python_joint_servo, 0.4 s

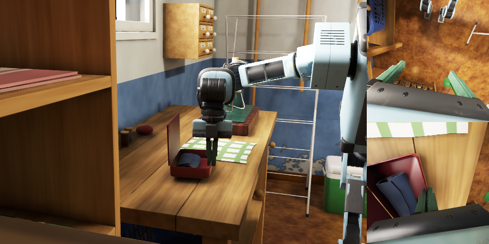R joints -11 71 39 109 77 -85 0, 363 -558 37, 11 3 -99, -13 99 1, 2. L joints 136 11 -84 96 108 -97 87, 432 -14 260, 0 0 -100, 0 100 0, 110. Torso joints 373. Camera 1416 -333 405, -93 -28 -23, -29 96 1
right.servo_j([-0.196, 1.245, 0.683, 1.909, 1.336, -1.483, -0.001])
right.gripper.move(0.002)
left.servo_j([2.380, 0.197, -1.472, 1.682, 1.878, -1.688, 1.519])
left.gripper.move(0.110)
torso.move(0.373)

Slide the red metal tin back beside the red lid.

right.servo_j([-0.171, 1.336, 0.658, 1.576, 1.425, -1.414, -0.263])
right.gripper.move(0.000)
